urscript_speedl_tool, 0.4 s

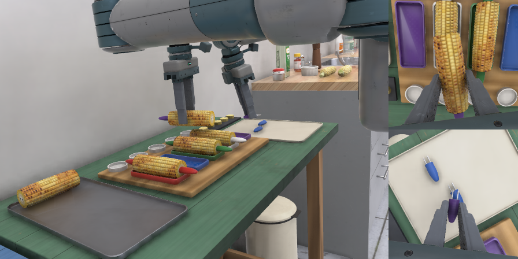R 157 256 1122, 24 97 9, 31 1 -95, 18. L -43 219 991, 0 100 0, -42 0 -91, 44. Base. Camera 321, -3 25 97, 99 10 0

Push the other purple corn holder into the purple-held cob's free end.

speedl(in_tool([-0.077, 0.148, -0.067, 0.46, 0.00, -1.75]), a=5) # right
rq_move(255) # right
speedl(in_tool([-0.001, -0.001, 0.001, 0.00, 0.00, 0.23]), a=5) # left
rq_move(187) # left
set_base([0.000, 0.000, 0.000])
